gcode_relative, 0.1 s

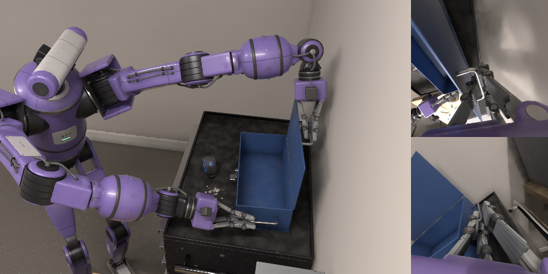R 721 325 1041, 58 77 -26, 34 -52 -78, 3. L 667 602 1215, 36 -15 -92, 65 75 13, 8. Camera 1258 -191 1955, -64 44 -63, 56 83 0

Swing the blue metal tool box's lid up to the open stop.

T1 G91 G1 X0.0 Y0.0 Z0.0 A0.0 B0.0 C0.0 S0.0
T2 G91 G1 X0.2 Y0.6 Z0.2 A0.0 B0.0 C0.0 S7.0
